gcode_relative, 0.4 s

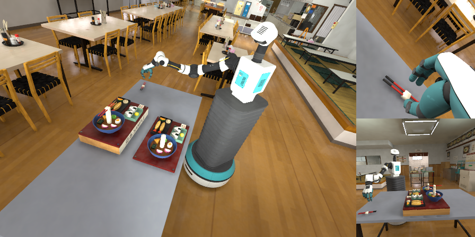R 542 -608 891, -1 0 -100, 89 -46 -1, 32, tips 15 23 124, 24 70 125, 6 71 125, -10 40 66, -21 39 60. Base. Camera 1076 657 1602, -47 -61 -64, -86 49 17

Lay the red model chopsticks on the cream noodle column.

G91 G1 X-0.1 Y-0.3 Z-33.7 A0.0 B0.0 C0.0 S32.4
